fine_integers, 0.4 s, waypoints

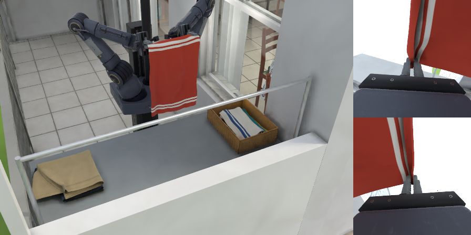R 355 -126 1397, 94 0 34, -34 1 94, 6. L 356 105 1394, 94 0 34, 34 -1 -94, 8. Base. Camera 1801 -671 2143, -72 34 -60, 43 90 0
35461,-12645,139736,9444,9488,13458,575,35613,10469,139428,-9537,9516,-13592,834,0,0,0

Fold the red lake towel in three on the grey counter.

35361,-12906,139749,9458,9468,13450,704,35506,10251,139479,-9535,9508,-13591,401,-16,-33,0
